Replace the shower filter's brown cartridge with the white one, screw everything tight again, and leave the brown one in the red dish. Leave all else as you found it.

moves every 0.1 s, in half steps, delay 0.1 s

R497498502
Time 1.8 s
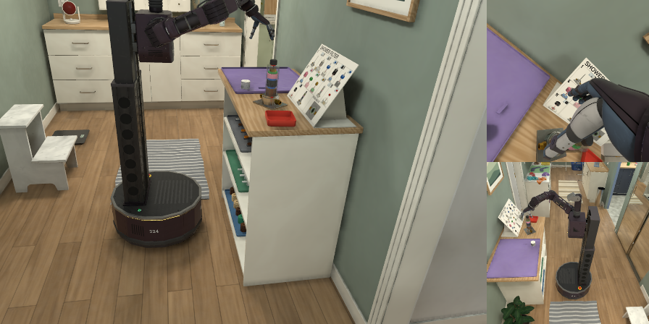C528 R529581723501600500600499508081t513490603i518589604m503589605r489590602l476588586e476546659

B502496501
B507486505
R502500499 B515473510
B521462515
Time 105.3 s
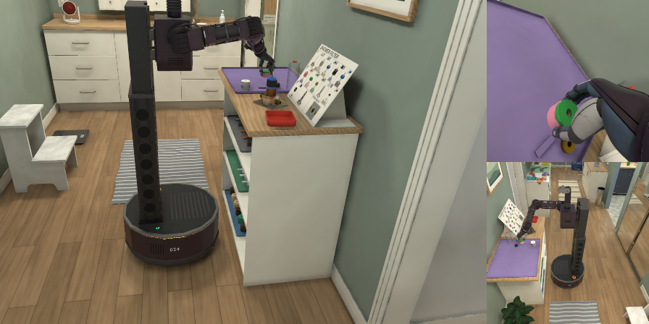C528 R539637763500600499584500554041t512513605i521566606m505567605r491537546l482535543e514571685

R497554531501496497500t500510499i498497500m501494499
R496528514t501513498i498495499m501493498r500499501e495542507
Rt502524495i498490499m501488497r500499502l501500501e501532497
Rt504540486i498481496m500481494
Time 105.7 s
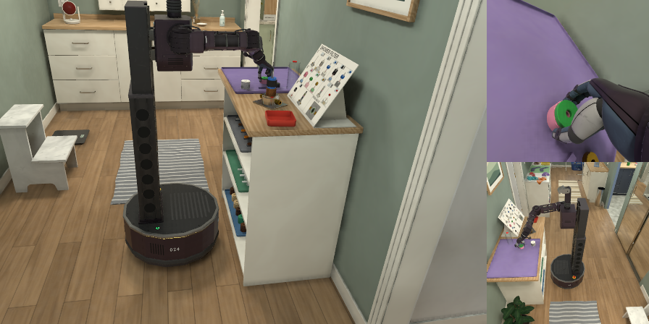C528 R539644768501600500583499555041t512513605i520566605m505567605r491536547l482535543e512581688

Rt507553472i497472492m499473489
hold
R497504499503500501500t507549474i497474492r500500499
R499510498505500504500t506544480i498476494m501476491l500500499
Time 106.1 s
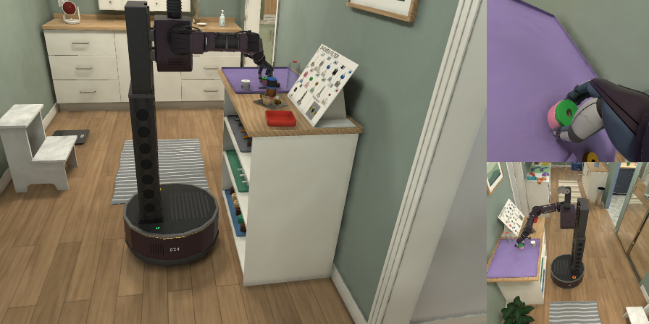C528 R539644768501600500583499555039t512515605i519567605m503567605r491536548l482535544e513582688

R499514498t504537485i499480495m502479493e501522490
R500510500t502530490i499484497m503483495r500501499e499524498
R498508501t501516497i499492499m501491498e498520497
R498502501500498500500t500501500i499500500m499500500r500500501l500500501e500514496
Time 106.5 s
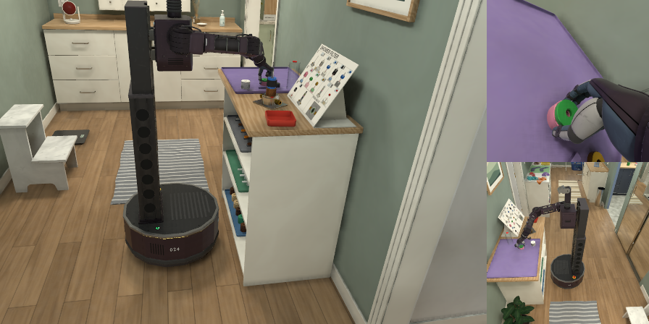C528 R539647768499600502583500555041t513513605i520567605m504567605r491537547l482535543e513586687

R497500499500496500500t500499500i499503500m499502500r500499501e501516493
R497498499t500498499i499505500m499504500e501514493
R497492499t500488499i500511500m499510500r500500501l500500501e501508493
R497480499t500482499i500516500m500517500r500499504l500500502e503500496
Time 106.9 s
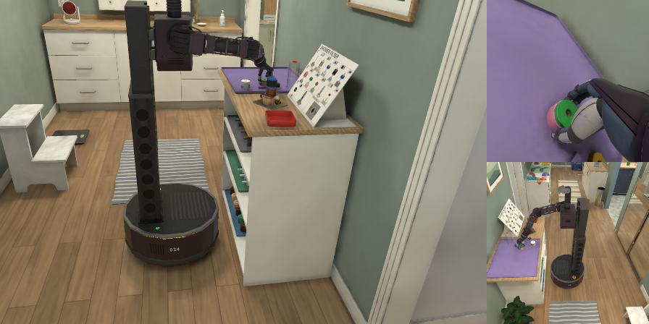C528 R539646767499600502582500557050t512510604i519572606m503571605r491536548l481535544e513588686

R497456495501500502500t500487500i501512500m502513500r500499503l501498504e506500485
R498428485503502501500t500496500i501502500m502504500l500499503e512488473
R501408461508504502500i501495500m502496500r500500502e524470448
R505402431515508506500l501499502
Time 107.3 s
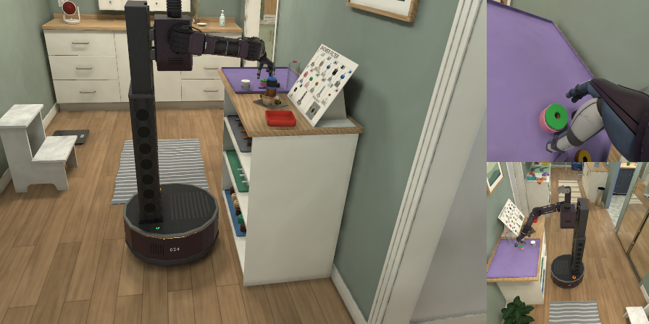C528 R539634764498600504583499556071t512498604i520581606m505582605r492535551l481534547e515585680

R506406408523512512500t500511501i500498500m501496500r500499503l501499502
R506412396531516515500t500501500m500499500r500500502l501500501
R506422391535518517500t500498500i500501500m500501500r500500502l500500501
R506432387538518518500r500500502l500500501e493502353
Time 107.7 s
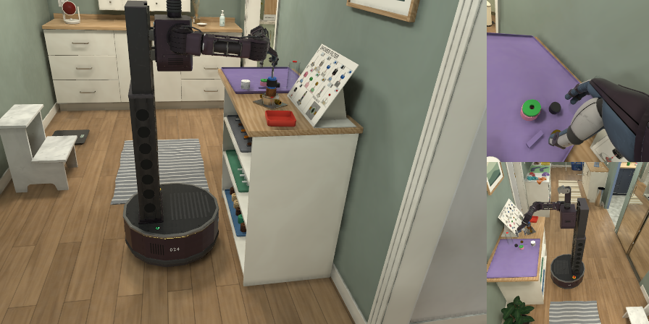C528 R541614742490596528589496545066t512500605i520579606m505579605r492534554l482533549e520582655

R504438381539518520500m500502500e479502347
R504440372539518520500i500501500
R505444369539520520500
R503448370538520518500
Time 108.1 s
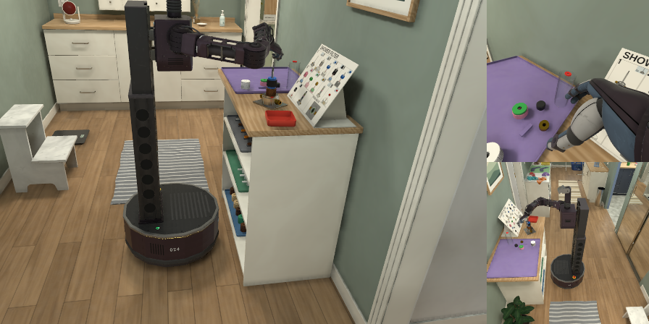C528 R542602718485583554595497531070t512498605i520581606m505580605r492534556l482533550e513583625

R502456373532516516500
R501462375527512515500
R502476393518508511500
R502498421510504506500
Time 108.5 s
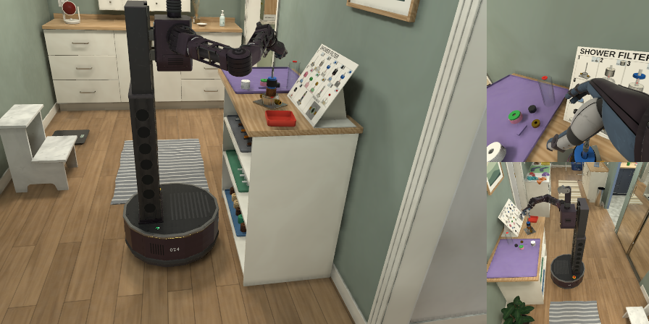C528 R543596697483572567597500524070t512498605i520581606m505581605r492534556l482533550e498583602

R500510454
R501510481
hold
R499500503
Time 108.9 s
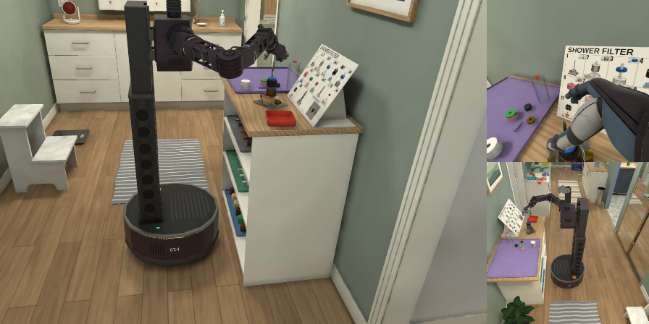C528 R543597691483571568597501524070t512498605i520581606m505581605r492534556l482533550e493584598

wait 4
R497500504
hold
hold
R499500503
hold
R499504503
R497530502
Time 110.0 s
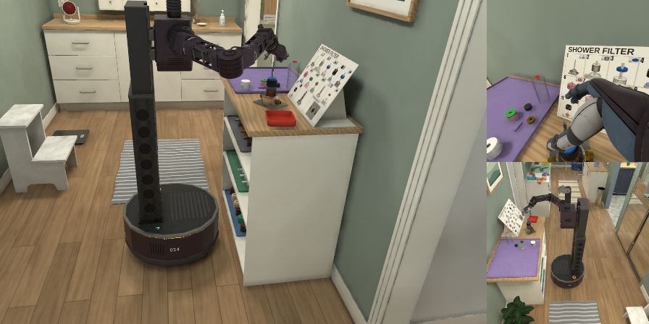C528 R543597691483571568597501524070t512498605i520581606m505581605r492534556l482533550e494584598

R496560500e488514491
R496586500
R498594501t500505500i500497500m500495500
R498592501
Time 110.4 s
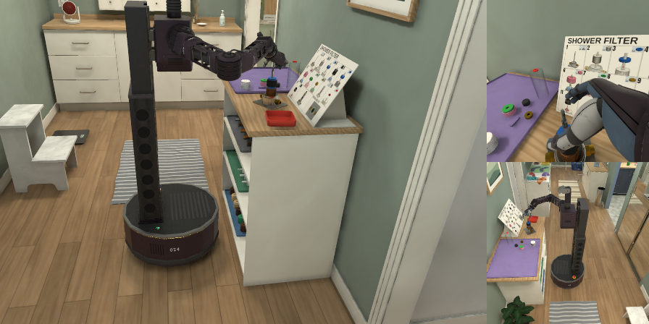C528 R542610691483571568597501524070t512498605i520581606m505581605r492534556l482533550e491588597

R497580499
R496554500i500497500m500498500
R497532502t500506500i500498500m500497500r500500499
Rt501526497i499488500m500487498r500500498l500500499
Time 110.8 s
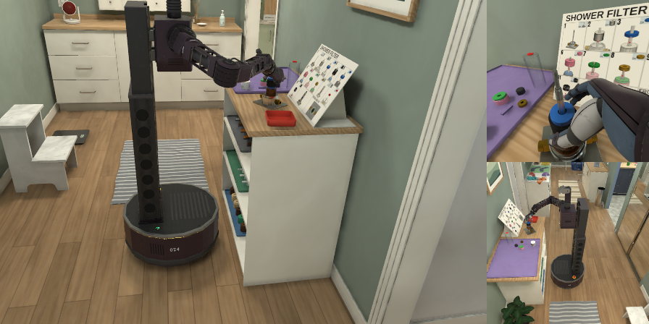C528 R542624690483571568597501524060t512503605i520577606m505576605r492534556l482533550e490593597

R499504503t500509500i500492500m500490500r500499500l500500501
R498500501i500491499r500500501
Rt501510498i500498499m500494499r500500501l501500500
Rt503535489i499488499m499484496r500501498l501500498
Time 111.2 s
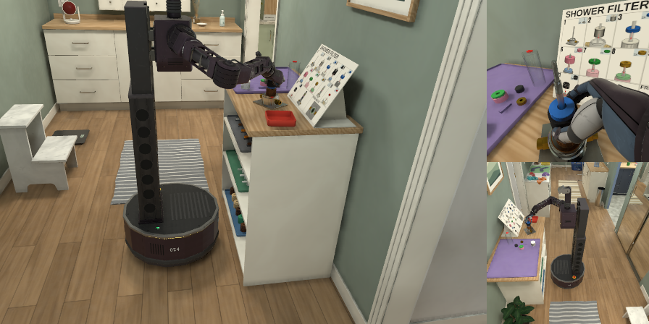C528 R542625691483571568597501524044t513511605i520568605m505568605r492534556l482533550e490593597

Rt506552473i498477496m499475491r500500497
Rt507553469i498473494m499472489l501500498
R499498503t507553467i498470491m500469487r500500498l501500498
R499486503t507552468r500500498
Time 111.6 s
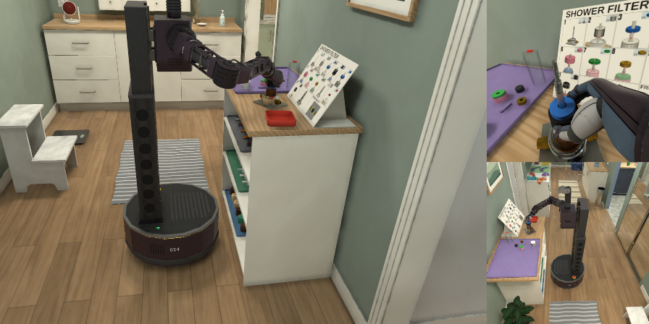C528 R542625691483571568597501524040t514516604i521569606m506569605r492534553l483533548e490593597

R499470503t505548473i497473493m498471489r500500498l500500498
R499442503t507544479i495480496m493475492r500500498l500500498
R498414501t508538485i495485497m493479494r500500498l500500498
R500400500t508531491i497490499m497483496r500500498l500500498
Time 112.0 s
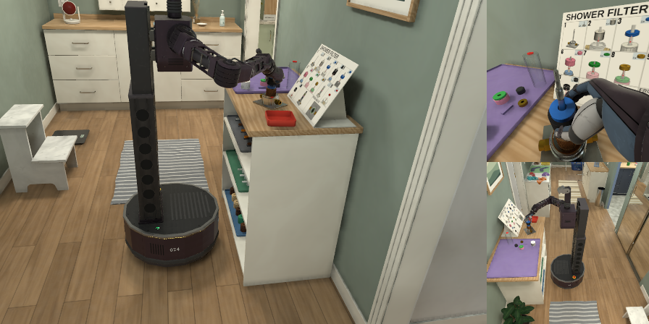C528 R542618691483571568597501523040t510515604i521567605m507568605r492534551l483533546e491590597

R500396500t506522494i498493499m498488497r500500498e509456500
R499404503t503514498i499496500m500492499r500501498l500501498
R496422509t500511498i500497500m500493499
R486450536t498516497i500493499m500491498
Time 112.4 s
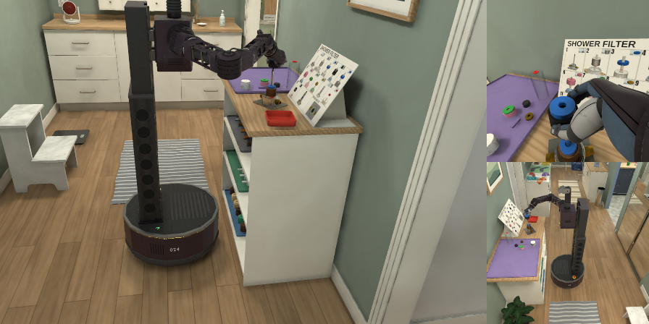C528 R542599691483571568597501523042t516514605i519570606m505568605r492534548l482533544e493583598

R476472564500498500500t499529491i500487498m500485496r499501500l500501500
R466490595500496500500t503544481i499478496m500476492
R458504613499492498500t506553467i498471492m500470487
R455512624499488498500t507553467m500469487r500501499
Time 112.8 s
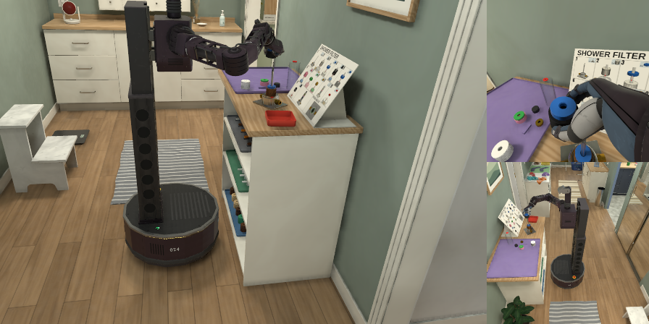C528 R537594704482571568597501525040t514515604i520569605m505568605r491535548l482534543e503583608

R454518627499484498500t506552469
R456522626500482500500t505548474i497475494m496472490e553514603
R453526625499482498500t505543480i496481496m493476492r500501499l500501499e545512605
R453534620499482498500t507536486i496486498m495480494
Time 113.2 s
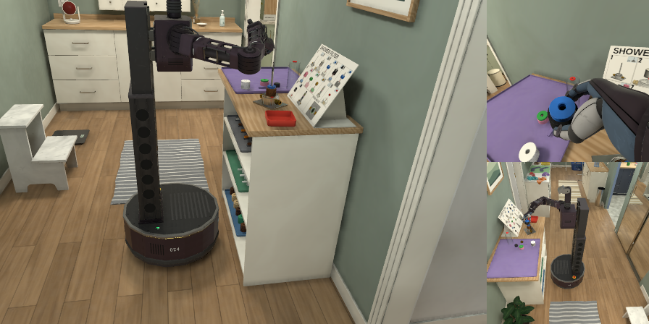C528 R528598729474572565593501536040t511515605i522567605m507568605r492536547l482534543e514585629

R454540618499480498500t506528492i497489499m499484496r500501499
R455542617499480498500t504519496i499493500m500488498
R457544616499482498500t501514497i499495499m500491498
R458550617499482498500t499511498i500496500m500492499e501520612
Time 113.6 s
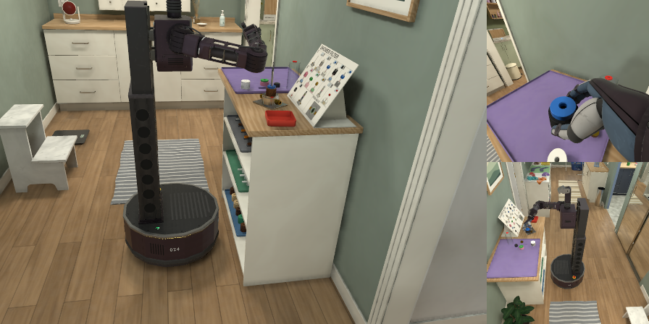C528 R519606753467573560588501548041t515515605i520569606m505568605r492537547l482535542e518591651

R458556617499480498500t499514497i500495499m500491498r500499500l500500501e493520610
R459560615499480498500t500526493i499489499m500486496r500499501l500499501
R460566612499482498500t503541483i498479497m500477493r500499502l501499502
R459574608499484498500t506554467i498470492m500469487r500500501l501499501e468526603
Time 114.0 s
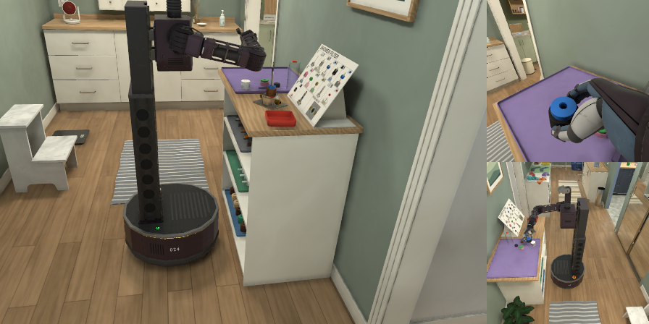C528 R511617776459574554580501560041t514515605i520569605m505568605r492536547l481535543e515596673

R461582598499488498500t506554466e463524594
R470590577499492498500t506553467l500501499e461532577
R478592556500494500500t507549473i495477494m492472489r500500499
R490578531t512544480i494483497m491476492r500501498
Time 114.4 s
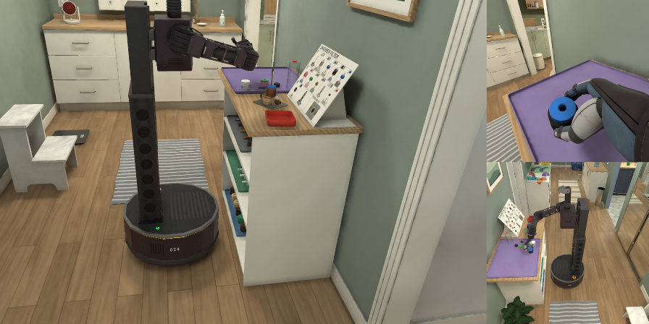C528 R503634794455575549575501566038t506515604i524565605m513567605r492536548l482535543e508601689

R496556514t514537486i495488498m493479494l500500499
R499530503t512529491i497491499m498483496
Rt505520495i499493499m500488497r499501499l500501499
Rt499513497i499495499m500492498l500500499
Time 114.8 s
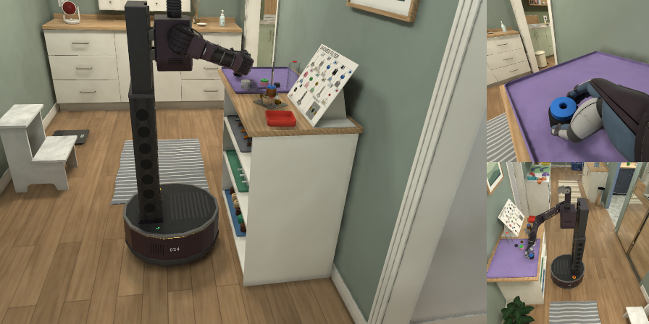C528 R502643797454574549574501567040t518515605i519569606m505567605r492537546l482535542e505606691

Rt495510499i500496500m500493499
Rt495517497i500493500m500491498r500499501l501499501
Rt498529492i500487499m500485496r500499502l501499502
Rt503544481i499479496m500477492
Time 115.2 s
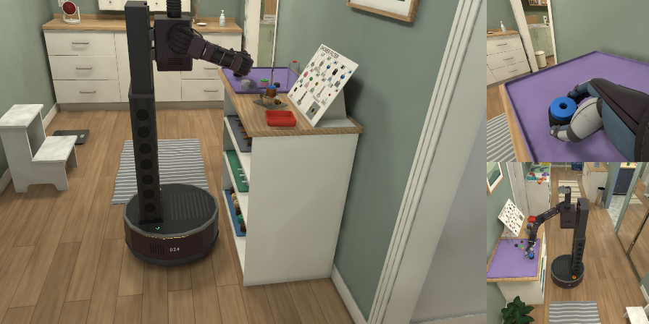C528 R502644797455574549574501567042t515514605i519569606m505568605r491537546l482535542e505606691

R501500497t506551471i498474493m500472488
Rt505550472
Rt505548475i498475494m499473489r500500499
Rt503543479i498478495m499475491l500501499
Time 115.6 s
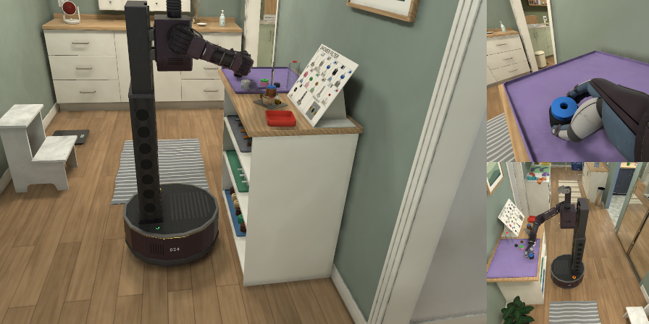C528 R503644797455574549574501567040t515516605i520568606m506568605r491536548l482535543e505606691

Rt502537485i498482497m499479493
Rt500529490i498487498m501483495
R496502497499500494500t499521495i499492499m500487497r500501499
R495510496497500486500t498514497i500496500m501491498
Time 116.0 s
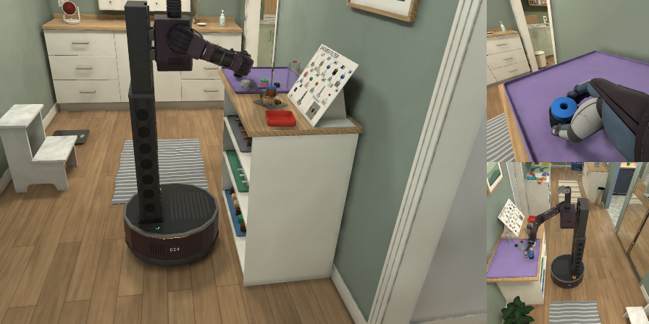C528 R503644797455575549574501567041t514515605i520568606m505568605r491536547l482535543e505606691

R493516495496500484500t499511498i500497500m500492498
R495514498t499513498r500499500
R497508499501498497500t500507499i500498500m500495499
R500504500502496499500t501500500i500499500m500499500r499500500
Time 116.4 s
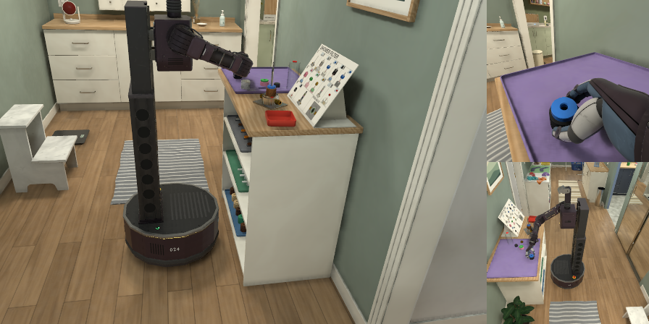C528 R502646796461579548574496567042t513514605i520569606m505568605r491536547l482535542e504607691

R500502500500496500500t501498500i500502500m500502500r500501500
R498500501t500496500i500504500m500504500
R496492500t499487499i500511500m500510500r500500501l500500501
R497480499t499485499i500512500m500512500r500498505l501498503
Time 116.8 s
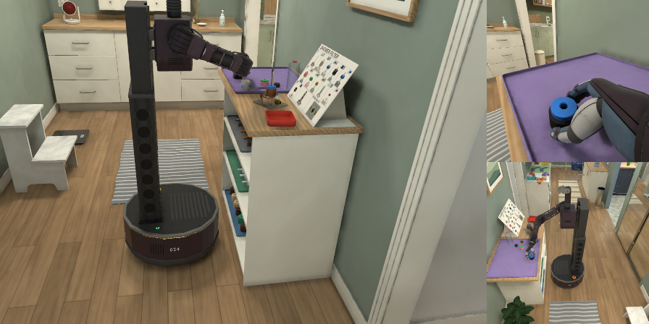C528 R502647796460579547573496569048t514511605i520572606m505571605r491537547l482535542e505607691

R502456495t499490500i500508500m500508500r500498503l500499503e515472494
R503424489i500500499m500501500r500498505l501498505e525454488
R511404466500502500500r500500503l500499503e536448466
R522402433500506500500t500501500e545452433
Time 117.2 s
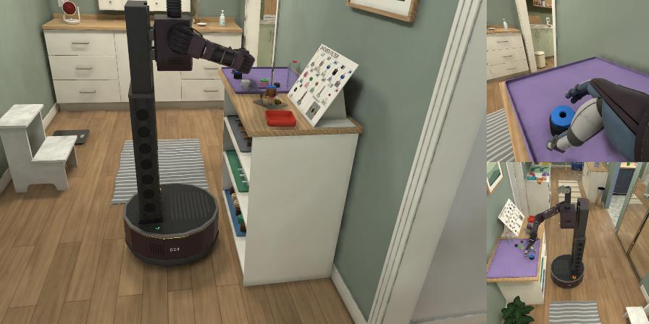C528 R503636795460579547573496568069t513499604i520580606m505580605r491534552l482534547e509599688

R534412405501510502500r500499503l500499502e546462406
R542424391501514502500l500500501e540466395
R544436386502518503500i500501500m500501500l501500501e531468391
R543444380500520504500t500499500l501500501
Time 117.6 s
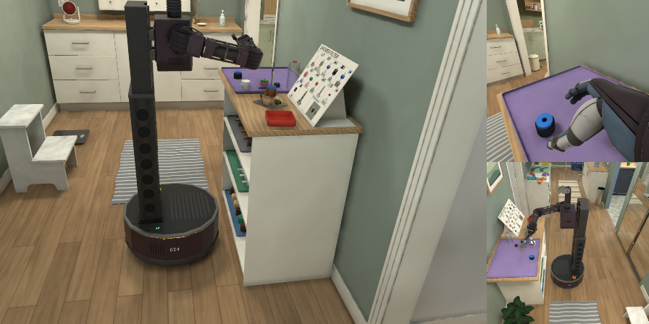C528 R510619776464578551578496562067t513500604i520579605m505579605r491534555l482533549e517592668

R543448375500522504500
R544452374500522504500l500500501
R544456374500522504500t500499500i500501500m500501500
R544460374500522504500e482474377
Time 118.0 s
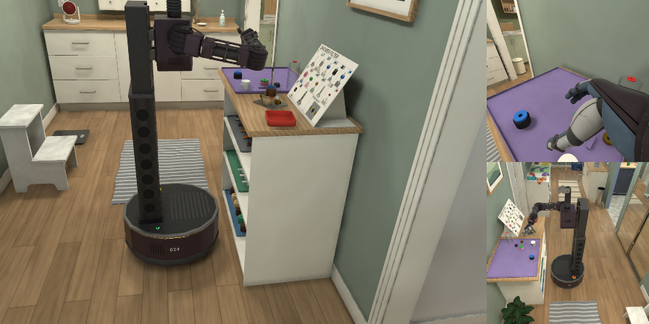C528 R520609751470577557587497549068t513499604i520580605m505580605r491533555l482533550e518588644

R543462373500522504500e472468376
R543462373502522503500
R544468374502520503500
R547472375499520503500
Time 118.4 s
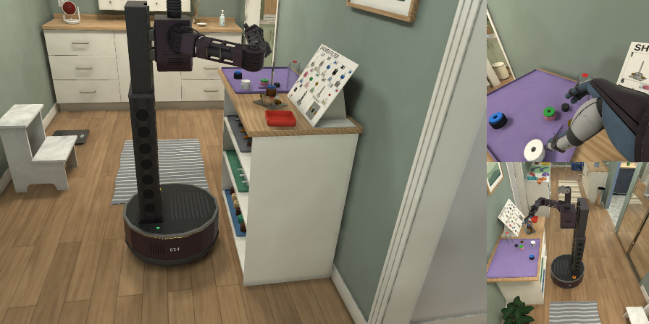C528 R529601726478575562594499535070t512498604i520580605m505580605r491533555l482533550e511583620

R547478375499518503500
R545480376499514503500
R538488392501508502500e437484428
R528500418500504500500
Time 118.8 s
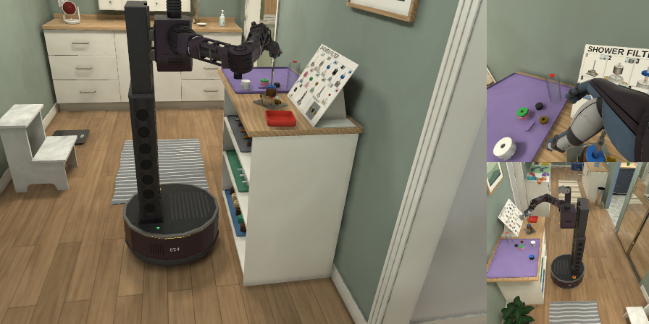C528 R539597700483575565597501524070t512498604i520580605m505580605r491533555l482533550e498580602

R516506450
R506506478
hold
R499500503
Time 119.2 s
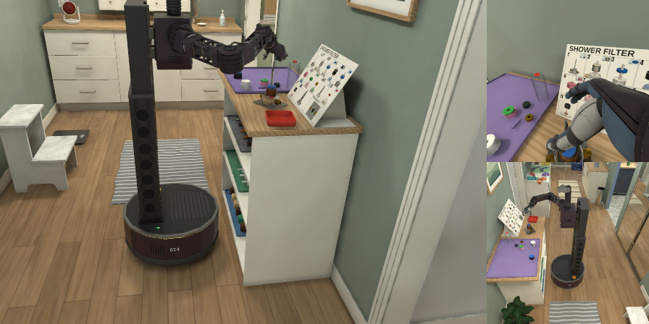C528 R542597691484574565597501523070t512498604i520580605m505580605r491533555l482533550e494580598

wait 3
R497500504
R498500505
hold
hold
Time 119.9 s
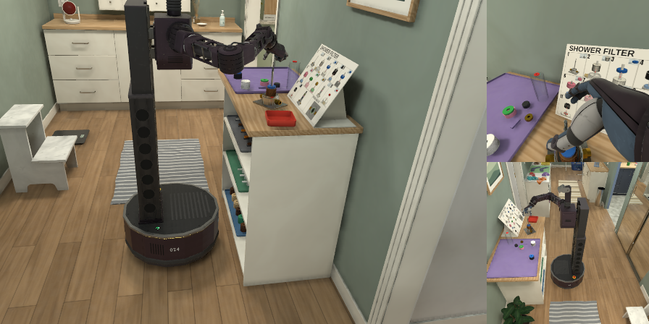C528 R542598691484574565597501523070t512498604i520580605m505580605r491533555l482533550e494580598

hold
R497528499
R499558498
R497584499
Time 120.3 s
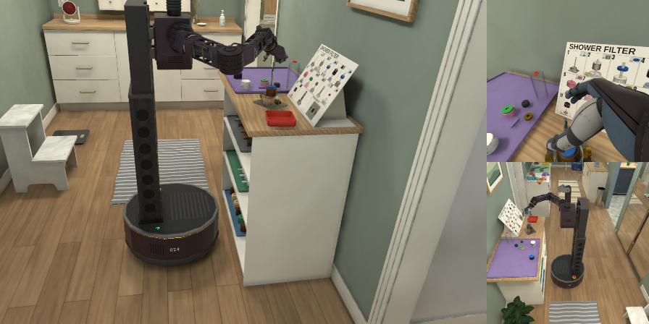C528 R542603691484575565597501523070t513498604i520580605m505580605r491533555l482533550e493582598

R498598501t500502500i499498500
R498600501t500501500i500499500m500499500
R500596500t500505500i500495500m500495500
R499586503
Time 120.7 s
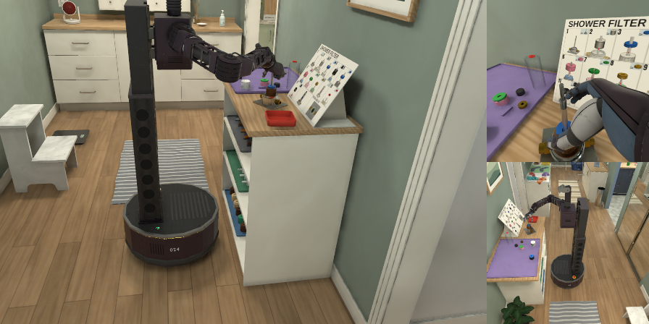C528 R542623691484574565597501524067t513500604i520579605m505579605r491533555l482533550e491589598

R497574504t500506501m500498500
R497552504t501522499i499488500m500490499r500501498l500500498
R498530501t500506500i500493500m500494500r500501500l501500500
R498512501t500509499i500489500m500488500
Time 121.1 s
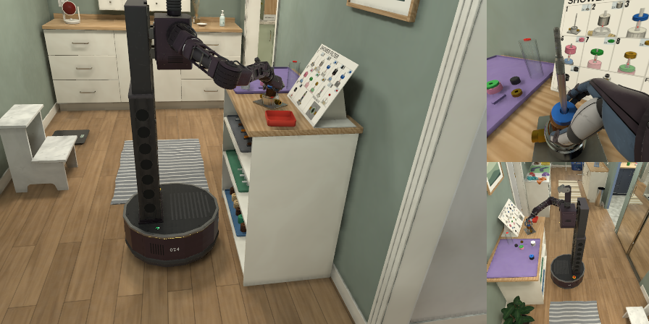C528 R542634691484574565597501524044t513514605i520569605m505571605r491534554l482533549e491594599

Rt499498500i500499500m500500501r500500501l500500501
Rt501523495i499490499m500491498r500500499l500500499
Rt504543483i498480496m499481494r500500497l500500498
Rt507554468i497471491m499472488
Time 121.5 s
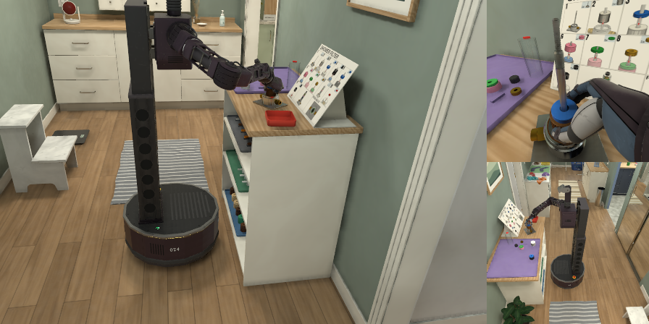C528 R542634691484574565597501524041t513515604i520567605m505569605r491534554l482533549e491595599

R501498502t507552469i497471491l501500498
R501488502t507552468i497468490m500470488r500500498l501501498
R502474499t506549472i498470491m500472489r500500498
R500448500t505544478i498474493m499476492r500500498l500500498e503470494
